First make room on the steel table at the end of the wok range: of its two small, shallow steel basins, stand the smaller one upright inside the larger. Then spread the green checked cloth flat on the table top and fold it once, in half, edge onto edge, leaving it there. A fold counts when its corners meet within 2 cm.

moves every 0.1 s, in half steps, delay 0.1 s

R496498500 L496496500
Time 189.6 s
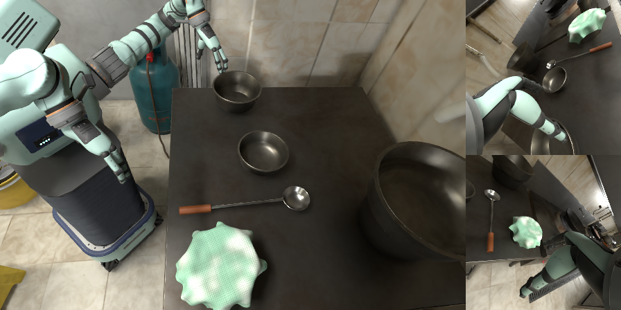C554 R447623330500600500578500437081t513490603i518589604m503590605e371584297 L494634436500600500422500563081t513510603i518411604m503410605e451636502

hold
R498502504506502501500
R497510512514504503500
R496518520520506506500e508506499
R496524526527508509500e508506499
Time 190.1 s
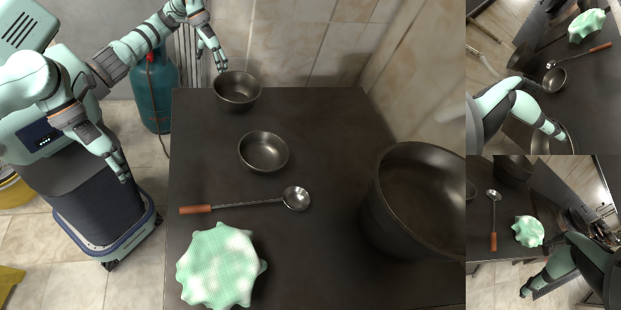C554 R447625332499600505577504436081t513490603i518589604m503590605e372585296 L494634436500600500422500563081t513510603i518411604m503410605e451636502

R493526535537512512500e513512493
R492530543547516515500e517518492
R493530552554520519500e521520492
R494528560560526524500e523524490
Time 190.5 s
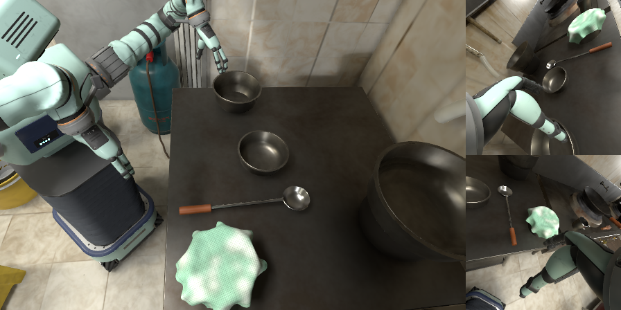C554 R446631340492594532569528434081t513490603i518589604m503590605e374587296 L494634436500600500422500563081t513510603i518411604m503410605e451636502

R494520566566532528500e523526488
R495510570571538533500e525532486
R501496572577546539500e527536487
R509486569582552548500e527538487
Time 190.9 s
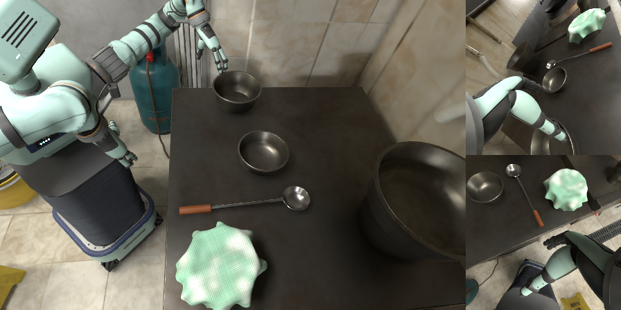C554 R445635356487566574543571445081t513490603i518589604m503590605e379592294 L494634436500600500422500563081t513510603i518411604m503410605e451636502

R522474560583556556500e525540486
R536462548584562564500e524544484
R547456533587564575500e528550485
R563454516589566581500e526552484
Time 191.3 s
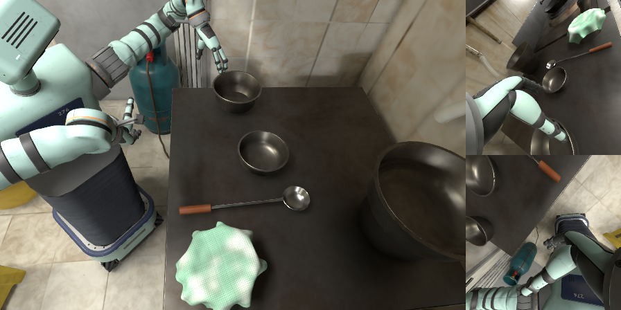C554 R451629371511509599490599492081t513490603i518589604m503590605e384600291 L494634436500600500422500563081t513510603i518411604m503410605e451636502

R581456496588566589500e523554486
R597460473592566593500e525554488
R617468451593570595500
R629476430592576593500
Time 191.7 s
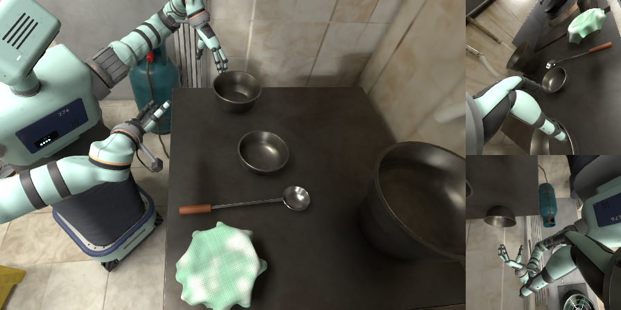C554 R471618370564475572449556565081t513490603i518589604m503590605e389610289 L494634436500600500422500563081t513510603i518411604m503410605e451636502

R627488416586578587500
R609498410575576576500
R585510412566570569500
R563522414560564564500
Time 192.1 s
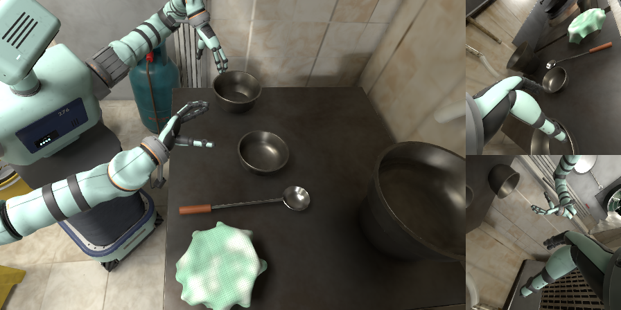C554 R500616351599503515487476596081t513490603i518589604m503590605e395619289 L494634436500600500422500563081t513510603i518411604m503410605e451636502

R544534420558558562500e521540508
R525544428557552560500e519532510
R510548439551548557500e515530509
R497552449547544555500e517528512
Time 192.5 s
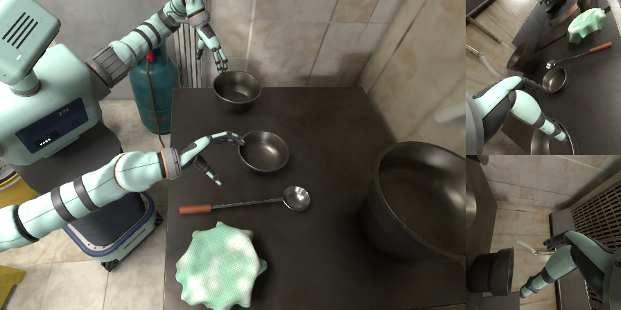C554 R511626333585551486545445571081t513490603i518589604m503590605e398626291 L494634436500600500422500563081t513510603i518411604m503410605e451636502

R486554460543538552500e513526509
R479550472540532548500e511520509
R476546478534528545500e513518511
R473538485526524539500e513516511
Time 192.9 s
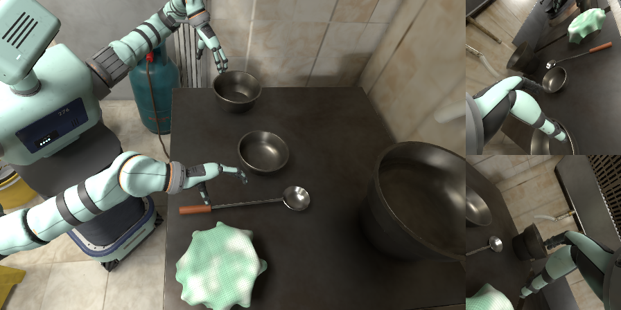C554 R508639324553584489581453535081t513490603i518589604m503590605e401632292 L494634436500600500422500563081t513510603i518411604m503410605e451636502

R473532491521520534500e511514511
R476524494517514528500e511510511
R478518496514510521500e507508507
R482510496509508515500e504506504
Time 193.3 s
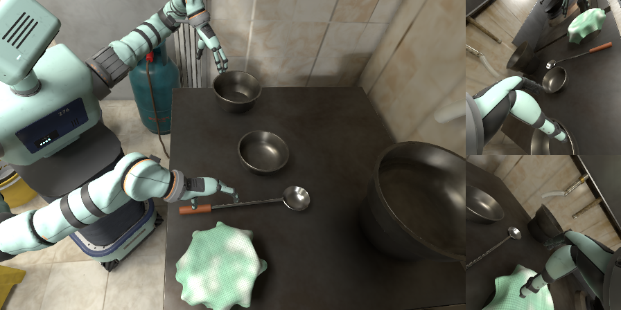C554 R502648322528596499595472515081t513490603i518589604m503590605e402635294 L494634436500600500422500563081t513510603i518411604m503410605e451636502

R488504497505506509500e507504507
R494500499
hold
hold
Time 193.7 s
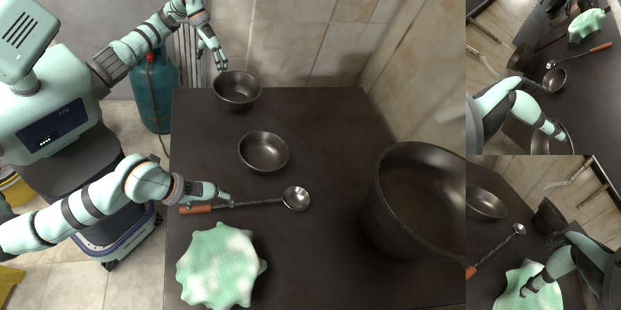C554 R500650322521598502597479510081t513490603i518589604m503590605e403635294 L494634436500600500422500563081t513510603i518411604m503410605e451636502

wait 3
R494494499
hold
R494494499
hold
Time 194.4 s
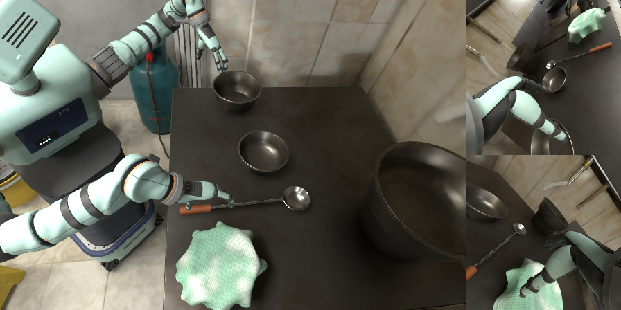C554 R500650322521598502597479510081t513490603i518589604m503590605e402635294 L494634436500600500422500563081t513510603i518411604m503410605e451636502

hold
R498498500m500499500 L498498498m500501500
R498502502t500506501i500494501m500494500 L507510489498498498500t500494501i500506501m500506500
R500508502t500511501i500489501m500488500 L518524476497496494500t500489501i500511501m500512500
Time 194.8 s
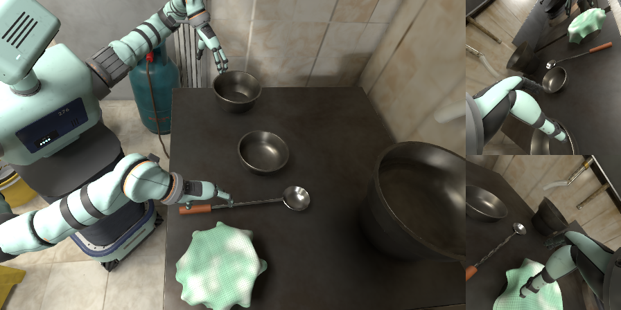C554 R500650322521598502597479510081t513490603i518589604m503589605e402635294 L495634435500600500422500563081t513510603i518411604m503411605e451636502

R502514502t500511501i500488501m500488500 L530540463495494491500t500489501i500512501m500512500
R504518502t500512500i500489500m500488500 L537552453495492491500t500488500i500511500m500512500
R504518502t500512500i500489500m500488500 L539556449495490489500t500489500i500511500m500512500
R502518502t500504500i500498500m500499500 L541554448493490489500t500488500i500511500m500512500
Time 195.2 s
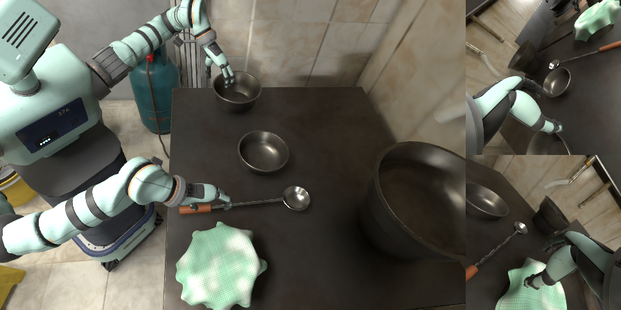C554 R501654322521598502597479510058t513504605i518574606m504574605e403637294 L502645427505600497419506558058t513496605i518426606m503426605e453637501

R502518502t501516499i500490499m500494499 L541554448491492489500t500489500i500510500m500511500
R502518502t500503500i500497500m500497500 L539556449491492489500t500491499i500504499m500502499
R504518502t500511499i500492500m500494500 L539556449493490487500t500501500i500502500m500501500
R504520502t499496500i500502500m500499500 L541556448493490487500t500498500i500502500m500502500
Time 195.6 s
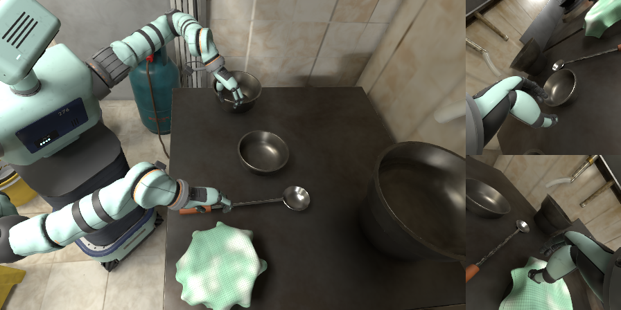C554 R502659323521598502597479510040t513514604i518566605m504568605e403640295 L512658415513599493416515552036t513484604i518436605m503436605e457636498

R502520502i500502500 L539554449493492489500t500491499i500507499m500504500
R502516502t500495500m500501500 L535550453493492489500t500499500i500502500m500502500
R502512502 L530542461493494491500t500494499i500505499m500503499
R500510502 L525532470495494493500t500503500i500498500m500500501
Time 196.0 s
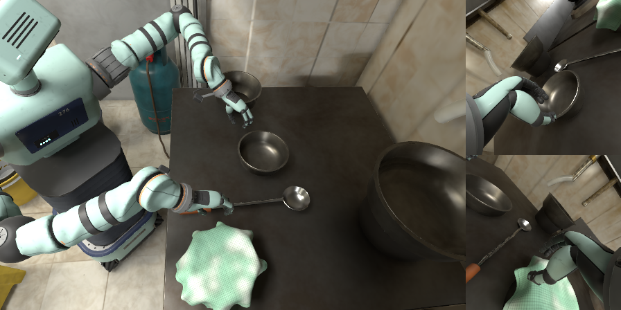C554 R504663323521598502597479510043t513512604i518567605m504568605e404643296 L522670405520597490414523546029t513481604i518440605m504438605e464628490

R498504502 L514516483497496494500i500498500m500499500
hold
hold
hold
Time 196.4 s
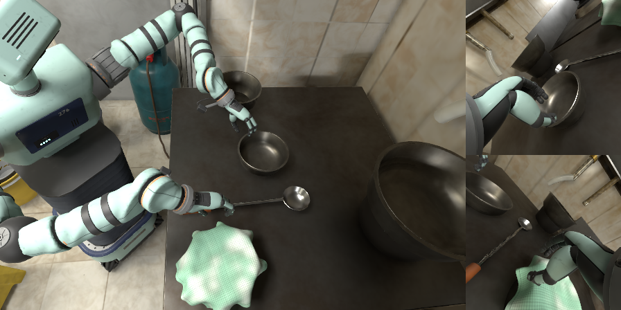C554 R504665324521598502597479510044t513511604i518568605m504568605e404644296 L525674401523597489414526544032t513483604i518439605m503438605e467624486

hold
Lm500501500
L496494500
L494492499
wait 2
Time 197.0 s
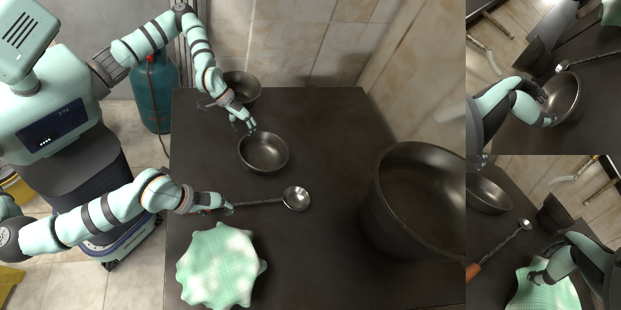C554 R504665324521598502597479510044t513511604i518568605m504568605e404644296 L524673401523597489414526544032t513483604i518439605m504439605e467624486

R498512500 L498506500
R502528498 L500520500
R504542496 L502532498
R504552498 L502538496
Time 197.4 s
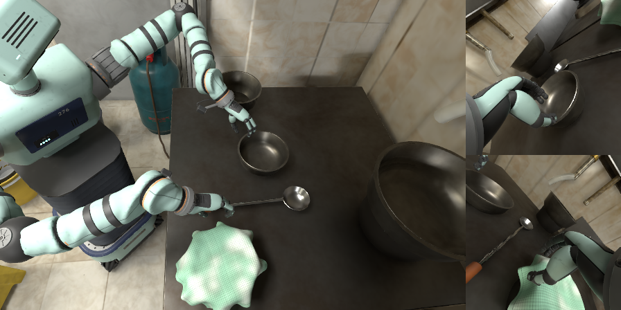C554 R505668323521598502597479510044t513511604i518568605m504568605e404645296 L525676401523597489414526544032t513483604i518439605m504439605e467623485

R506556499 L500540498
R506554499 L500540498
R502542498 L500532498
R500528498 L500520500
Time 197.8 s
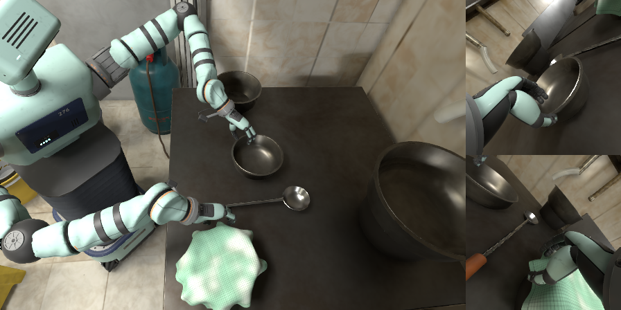C554 R507680323521598502597479510044t513511604i518568605m504568605e405652298 L526685401523597489414526544032t513483604i518439605m504439605e469620480

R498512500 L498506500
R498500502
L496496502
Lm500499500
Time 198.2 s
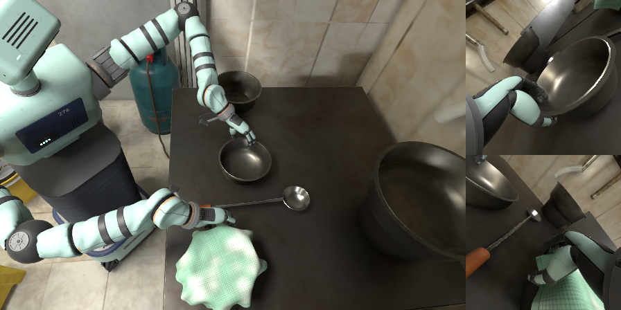C554 R507685323521598502597479510044t513511604i518568605m504568605e405655299 L526689400523597488414526544033t512484604i518439605m504439605e470619478

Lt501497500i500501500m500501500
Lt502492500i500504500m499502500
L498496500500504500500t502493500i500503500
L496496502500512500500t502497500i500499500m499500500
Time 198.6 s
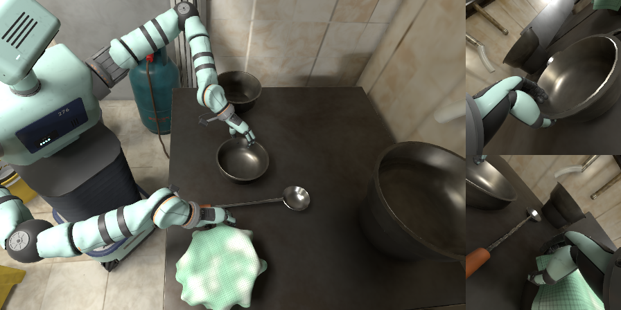C554 R507685323521598502597479510044t513511604i518568605m504568605e405655299 L526689401523597488414526544032t511484604i518440605m504439605e470619478

L492496501500520500500t502503500i500495500m500498500
R496496500 L488496501500528500500t501506500i500494500m500496500
L486494503500532500500
L486494503500534502500
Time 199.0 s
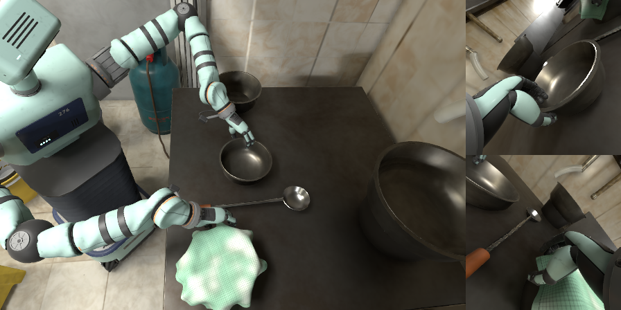C554 R507685323521598502597479510044t513511604i518568605m504568605e405655299 L525689400521597485422526556034t513483604i518437605m504437605e469622482

L486494501500534502500
L486496501500534500500
L486496503500536500500
L486496503500536500500
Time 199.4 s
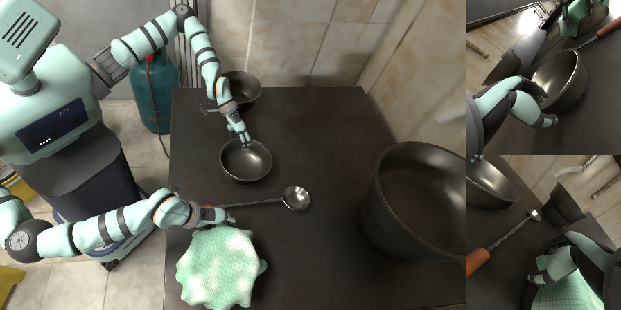C554 R507685323521598502597479510044t513511604i518568605m504568605e405655299 L522689401516597481438525575038t513486604i518435605m503435605e466625486

L488496501498532498500
L488496499500530498500
L488494499500528500500
L486494499500522500500
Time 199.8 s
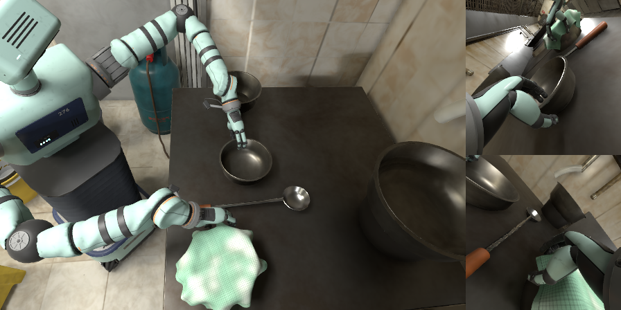C554 R507685323521598502597479510044t513511604i518568605m504568605e405655299 L520689401511597477458526587038t513486604i518435605m503435605e466626487

L488494501500514500500
hold
hold
hold
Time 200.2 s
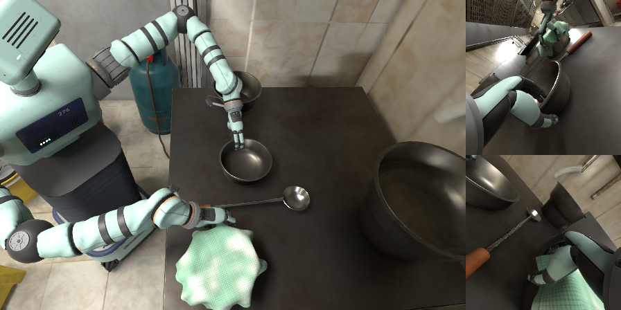C554 R507685323521598502597479510044t513511604i518568605m504568605e405655299 L519689400509597476469526591038t513486604i518435605m503435605e467626486

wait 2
L492492503
hold
L492492501
hold
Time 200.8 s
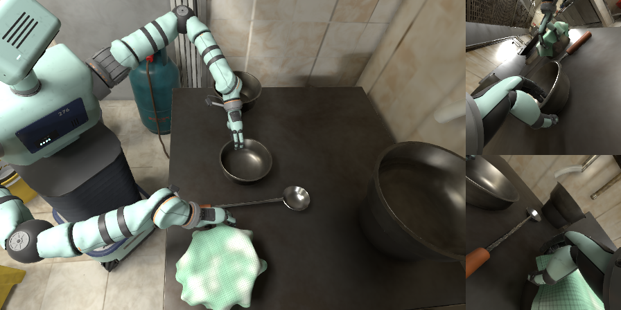C554 R507685323521598502597479510044t513511604i518568605m504568605e405655299 L519689401509597476468526591038t513486604i518435605m503435605e466626487

hold
Rt500502500i500498500m500499500 L500494502t500498500i500501500m500502500
Rt500506500i500495500m500495500 L504494502t500495500i500504500m500505500
Ri500495500 L506492503t500495500
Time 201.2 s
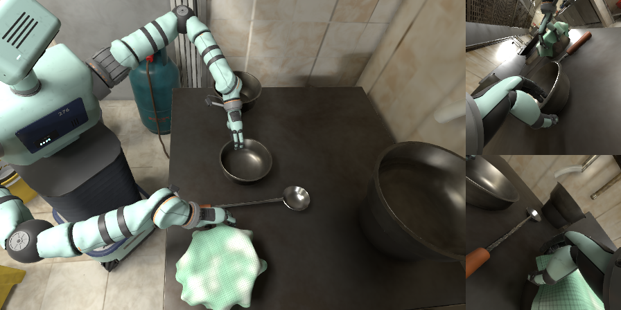C554 R507685323521598502597479510043t513511604i518567605m504568605e405655299 L519689401508597476468525591038t513485604i518435605m503436605e467626487

Rt500505500i500495500m500495500 L506494503t500496500i500504500m500505500
Rt500504500i500494500m500495500 Lt500496500i500504500m500505500
Rt500503500i500495500m500495500 Li500504500m500505500
Rt500503500i500494500m500495500 Lt500496500i500504500m500505500
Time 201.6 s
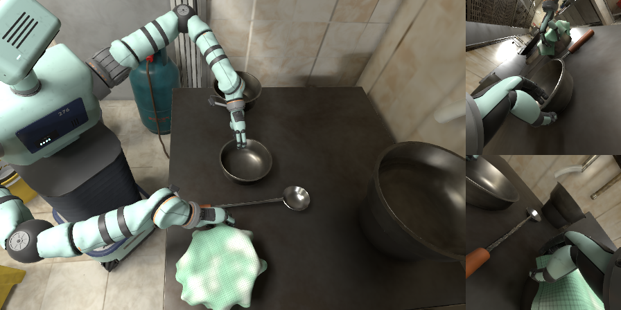C554 R507685323521598502597479510031t513517604i518561605m504562605e405655299 L521689401508597476469526591027t513480604i518440605m503442605e468624485

Rt500504500i500494500m500495500 Lt500496500i500504500m500505500
Ri500494500m500495500 Lt500496500i500504500m500505500
Rt500504500i500494500m500495500 Lt500496500i500504500m500505500
Rt500504500i500494500m500495500 L494492501t500496500i500504500m500505500
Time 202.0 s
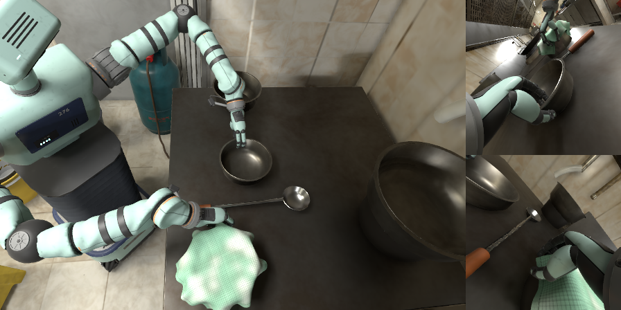C554 R507685323521598502597479510021t513521604i518554606m504555605e405655299 L521689401508597476468526591017t513476604i518445605m503448605e468624485

Rt500504500i500494500m500495500 Lt500496500i500504500m500505500
Rt500504500i500494500m500495500 Lt500496500i500504500m500505500
Rt500504500i500494500m500495500 Lt500496500i500504500m500505500
Rt500505500i500493499m500495500 Lt499496500i500504500m500505500
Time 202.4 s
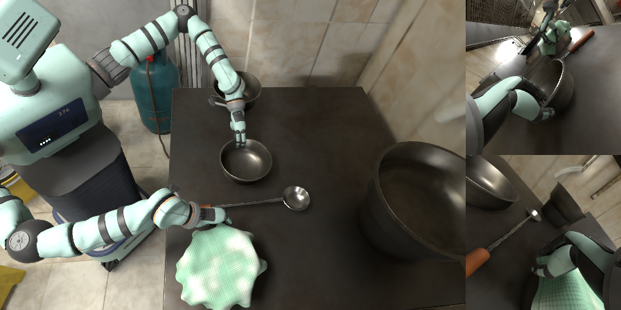C554 R507685323521598502597479510010t513525604i518547606m504549605e405655299 L521688401508597476468526591007t513471604i518450605m503454605e468624485

Rt499505500i500493498m500495500 Lt499495500i500504500
Rt499505500m500495500 Lt499500500i500505500m500501499
Rt500505500m500495500 Li500505500m500500499
Rt500507500m500494500 Lt501491497i500503498m500505498
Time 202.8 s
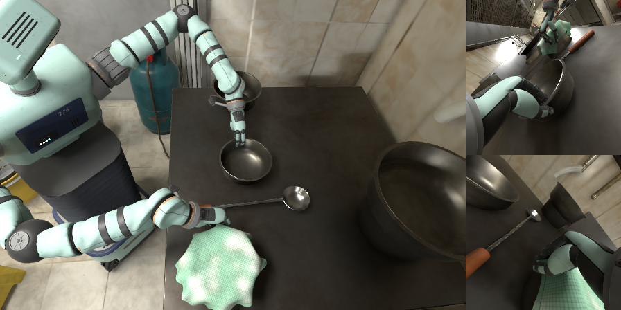C554 R507685323521598502597479510000t513529605i518541605m504544606e405655299 L521688401509597476468526591002t513469605i518455605m503456606e468624485

Rt500505499i500499499m500496499 Lt503478491i499510494m501509496
Rt502517494i498491496m500494496 Lt504468483i498516490m501513493
Rt503530486i497482491m501489493 Lt505467481i498518489m501514492
Rt505537479i497476487m502486492 Lt504468482i498518490
